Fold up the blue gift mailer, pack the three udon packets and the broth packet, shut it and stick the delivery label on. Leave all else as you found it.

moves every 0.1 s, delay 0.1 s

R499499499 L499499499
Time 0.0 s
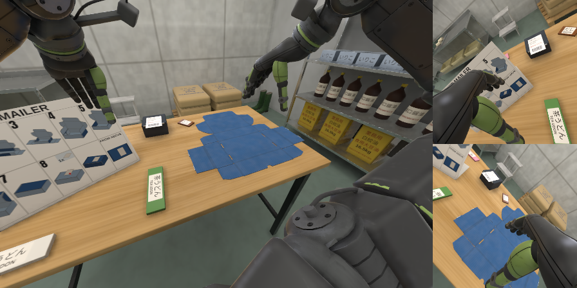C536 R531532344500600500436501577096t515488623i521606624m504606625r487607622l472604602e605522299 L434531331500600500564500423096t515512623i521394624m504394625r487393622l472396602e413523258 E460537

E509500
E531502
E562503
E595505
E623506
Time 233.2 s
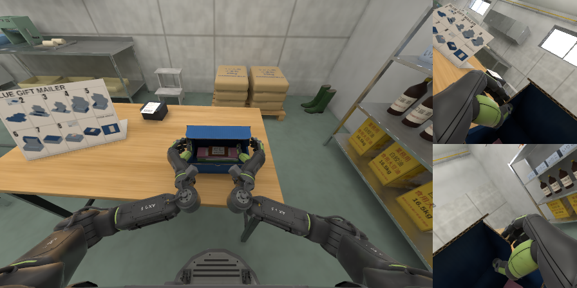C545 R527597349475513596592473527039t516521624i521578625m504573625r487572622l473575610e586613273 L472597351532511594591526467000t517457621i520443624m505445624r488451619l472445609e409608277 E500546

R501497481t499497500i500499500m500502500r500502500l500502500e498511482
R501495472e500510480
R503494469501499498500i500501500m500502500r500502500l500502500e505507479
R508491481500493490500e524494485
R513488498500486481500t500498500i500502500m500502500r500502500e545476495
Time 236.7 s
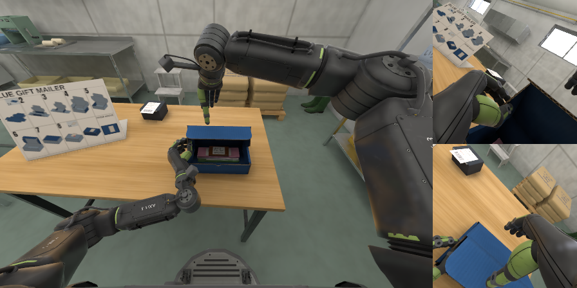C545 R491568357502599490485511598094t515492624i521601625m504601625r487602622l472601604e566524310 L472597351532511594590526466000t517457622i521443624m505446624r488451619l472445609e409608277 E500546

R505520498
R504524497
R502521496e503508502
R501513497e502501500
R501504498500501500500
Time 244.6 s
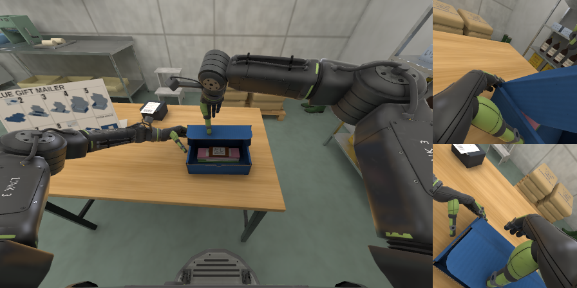C545 R492579355502599489485511598094t515492624i521601625m504601625r487602622l472601604e569527310 L471616370582548468464500407096t515512623i521394624m504394626r487394622l472396602e402557302 E500546

R501511488501499500500m500499500r500499500l500499500 L501499497500500500500
R501520485t500501500 L501499498
R501526485t500502501i500498500r500496500l500497501
R501528487506500501500t500508502i500496501m500498500l500498501
R502527490513500502500t500516502i499492501m500496500r500494500l500496502
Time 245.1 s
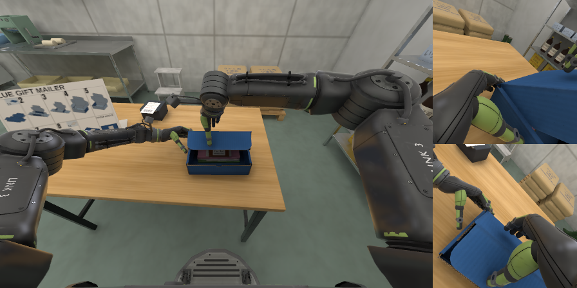C545 R492588350502600491484509598091t515494625i521599625m504600625r487599622l472599605e571531311 L471616369582548468464500407096t515512623i521395624m504394626r487394622l472396602e402557301 E500546

R503524493520500503500t500519502i499491502m500495501r500496500
R503520496526501503500t500509501i500497501m500499501
R503516499526501504500t500501500i500501500m500501500r500498500l500499501 Li500499500
R503513501523500504500r500499500
R503511501517500502500
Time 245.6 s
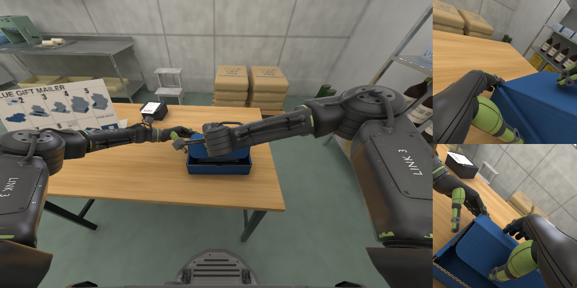C545 R493599348495595529485470594078t515502626i521593627m504597626r487594622l472596607e574538312 L471616370582548468464500407096t515512623i522394624m504394626r487394622l472396602e402557302 E500546

R502510498510500501500 Li499500500
R502508497505500501500
R501506496500500500500t500503500
R501503491489501498500t500501500i500501500r500501500l500501500e500493500 Li500502501
R501501484478500496500t500493499i500507499m500504500r500507500l500505498e501486498
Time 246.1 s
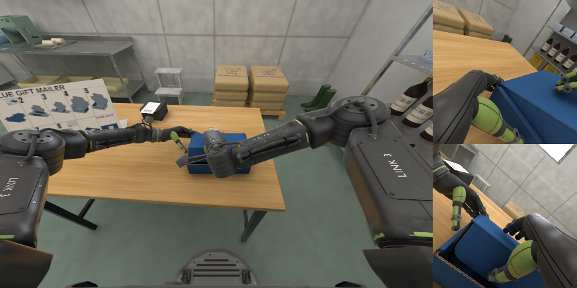C545 R493604346494592538485462591079t515501625i521594626m504598625r487594622l472595607e573544313 L471616370582548468464500407096t515512623i521392623m504394626r487394622l472396602e402557302 E500546

R500502482479500497500t500489498i500507499m500506500r500509500l500507496e501491499 Li500503501
R500508481484500498500t500490498i500505499m500506500r500509500l500508496e500499500
R501510484488499498500t500492498i501503499m501504500r500507500l499507496
R501513486490499498500i501502499 Li500499500
R501510491494500499500
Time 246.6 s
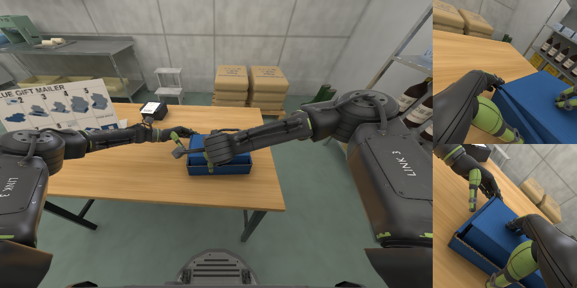C545 R494607337499600509484491598096t515489623i521607624m504611624r487606622l472602603e573540312 L471616369582548468464500407096t515512623i521395624m504394626r487394622l472396602e402557301 E500546

R500509495m501495501
Ri500499501m501493502
R501502498m501492502
Rm501492502
Rm500491502
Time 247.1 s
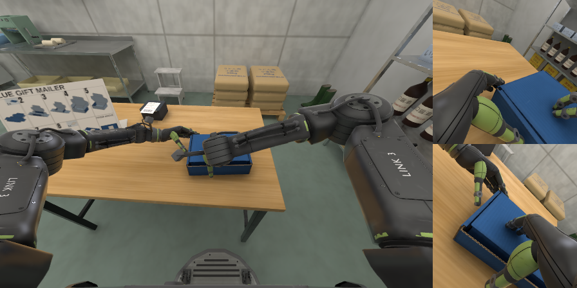C545 R493610336499600506484494599096t515487623i521607624m504611624r487607622l472602604e573542313 L471616370582548468464500407096t515512623i521395625m504394626r487394622l472396602e401557301 E500546

Rm500491502
Rm500490502
hold
Rm500492501
L501499500
Rm500493501
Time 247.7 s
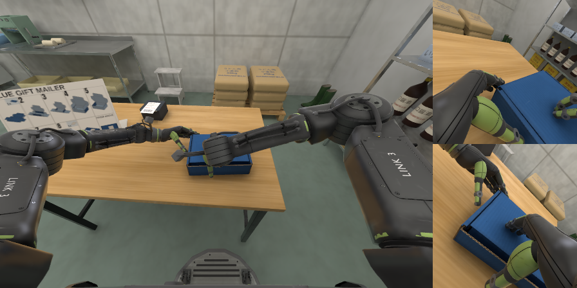C545 R493610336499600506484494599096t515488623i521606624m504607625r487607622l472602603e573542313 L471616370582548468464500407096t515512623i521395625m504394626r487394622l472396602e402557301 E500546

L501499499
hold
Rm499494501
hold
Rm499495501
hold
Rm500496501
hold
Rm500497501
hold
hold
R501500500m500498501
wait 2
R507481497m500499500 L489480500500497500500t500498501i500501501m500502500r500502500l500501501
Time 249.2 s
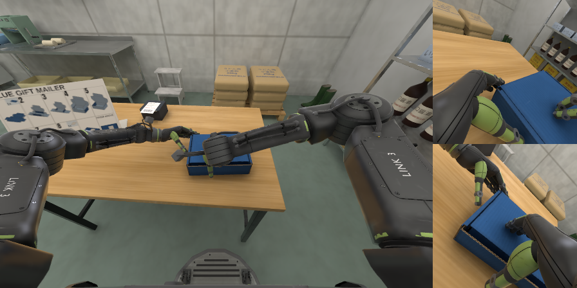C545 R493610336499600506484494599096t515488623i521606624m504605626r487607622l472603603e573542313 L471616370582548468464500407096t515512623i521395625m504394626r487394622l472396602e402557302 E500546

R514462492e517477493 L477459501500495500500t500495502i500503501m500501500r500506500l500504503
R527451484500500501500m500502499e531468485 L470441499t500479504i500511503m500506500r500507500l500505503
R541453480501499501500t500509501i500495501m500497499r500495500l500495502 L468438496502498502500t500490501i500511501m500509500r500509500l500506503
R553467496504497501500 L460457495511492508500t500498499m500511499r500505500l500504502
R560482516508495502500t500513501i500489501m500491500r500490500l500492504 L451479495522485515500t500499498i500505498m500511500r500510500l500508503
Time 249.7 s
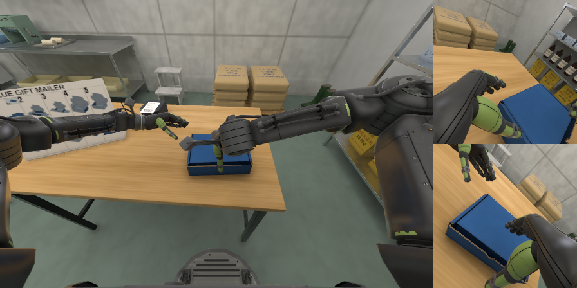C545 R505592330499600506484494598096t515490623i521605624m504604625r487606622l472602604e586531306 L459594370583549474469500405079t515497626i521405627m504400626r487401622l472402605e392542294 E500546

R565490527510494503500i500487500m500488500r500489500l500495502e569513453 L446493494526482518500t500501500i500496499m500501500r500505500l500504502
R569491528511494503500t500512500i500488500m500488500r500489500l500490502e565515443 L447495494527482518500t500484500i500505500m500504500r500506500l500505502
R574491520511495503500t499514500i500489500m500488500r500489500l500489501e560520433 L449495495526483517500t500497500i500504500m500505500r500505500l500506501
R575491511510495502500t500514500i500487500m500488500r500489500l500489501e549522429 L452496495525484516500t500493499i500510500m500509500r500509500l500510501
R555493503508496502500t500512500i500488500m500488500r500489500l500488500e532517444 L466496496518488512500t500500499i500509499r500505500l500505500
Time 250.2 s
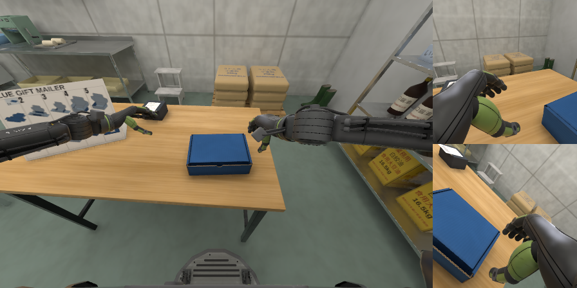C545 R539585342492597522474476594064t515508624i521587625m504587625r487589622l473585609e621538279 L430589370564572526494539408064t515490625i521412626m504410625r487412622l472410609e373542268 E500546

R530496498504498501500t500510500i500488500m500488500r500488500l500494500 L480499497510493507500i500504500m500505500r500505500l500504500
R517498497502499500500t500501500i500498500m500499500l500497500 L488499500506496504500t500496500i500504500m500505500r500503500
R515498497502499500500t501515497i499492498m500496499r500492500l500497500 L489501500505496503500t500494500i500503500m500502500
R515498496502499501500t500502500i500497500m500496500 L490499499506496503500t501483498i500509499m500504499
R515497495502499501500t500502500m500495500 L490498498506496503500t500497500i500502500m500502500
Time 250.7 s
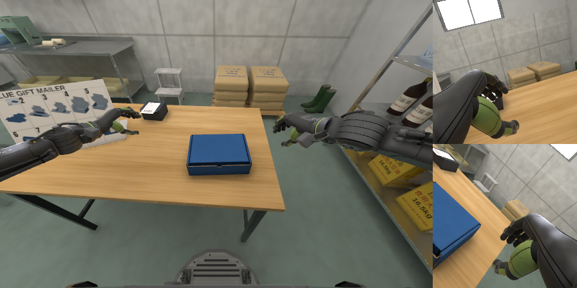C545 R556584343489595530470468590037t515522624i521573625m504575625r487573622l473575609e631544259 L417589370548572550500557418052t515487624i521420625m504419625r487419622l472418609e369552257 E500546

R515497495502499501500t500501500m500499500 L490498498506496504500t500503500i500498500m500501500
R515497496503499500500t501518496i500491498m500496499 L490498498506497504500
R515498497503499500500t500503500i500497500m500499500 L490499499506496503500
R515498496502499501500t499496501m500499500r500497500l500498500 L489499499506496503500t500498500i500501500r500504500l500504500
R516497494502498501500t499496503i500499501m500496501r500494500l500495500 L487499498507495504500t500488499i500507500m500503500
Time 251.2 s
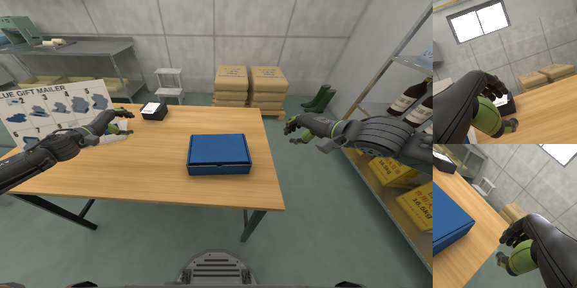C545 R564582341487593534469463588016t516536622i521565624m504569625r487570622l473573609e633547250 L411589370539569561501566425049t515485624i521421625m504421625r487420622l472418609e368561252 E500546

R517496493503498501500t500500501i500496500 L484498498508494505500t500498500i500501500m500501500
R517496493503498501500i500495500m500495500r500494500l500495500 L484498498508494505500t501487498i500507499m500505499
R517497494503498501500t500503500m500495500l500495500 L483498499508494505500t500504501i500499500m500502500r500501500
R517497494503498501500t501513496i500494498m500497498 L483499499508494506500
R517497494503498501500t500501500i500498500m500498500r500498500 L484500499508494506500t499504501i500500501r500501500l500501500
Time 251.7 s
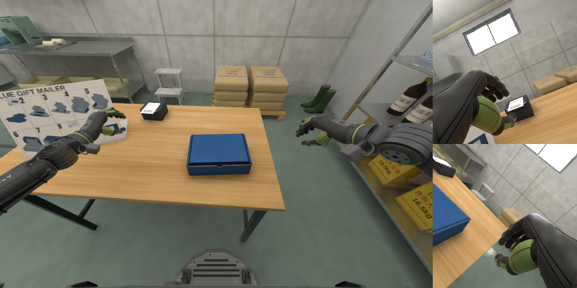C545 R573581339483591538467458585016t515531624i521562625m504564625r487563622l473566609e634550238 L402588370526563573501576435034t516475623i521427625m504425625r487424622l472422609e370573247 E500546

R525497496504498501500t500502500i500497500m500496500r500494500l499495500e499509477 L480499499511493507500t500498500i500501500r500503500l500503500
R537495500506497502500t499498502m500497501e498512476 L471499499516490510500t500490498i500505499m500502499
R533495502506497502500t500501501i500496500m500495500r500494500l500495500 L473500498513490509500t500496500i500503500m500501500
R516497502t500503500i500496500m500495500r500494500l500495500 L487501499t500492499i500505500m500503500
R503499501t500504500i500496500m500495500l500495500 Lt500505501i500499501
